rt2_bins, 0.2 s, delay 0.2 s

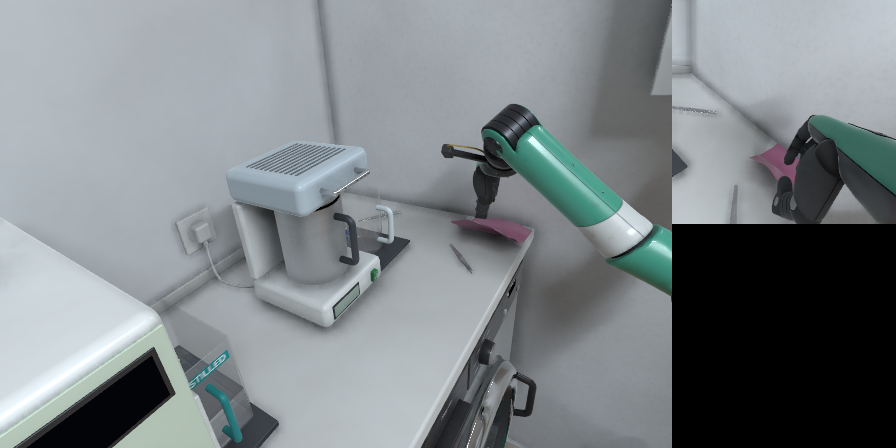R 592 -162 94, 11 -4 -99, 25 -97 7, 10, tips 24 37 133, 26 80 136, 9 54 93. Camera 341 646 523, 57 -67 -47, -80 -59 -12

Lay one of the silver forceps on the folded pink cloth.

0 130 134 127 129 133 171 233 128 128 128 128 128 128 128 128 128
